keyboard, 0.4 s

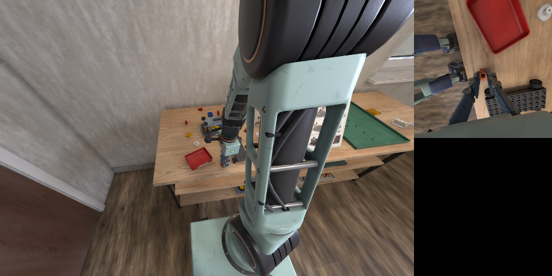R 84 575 361, 0 100 0, -25 0 97, 20. Base. Head -8 48. Camera 604, 0 74 67, 100 0 0

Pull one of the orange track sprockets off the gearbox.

> z10
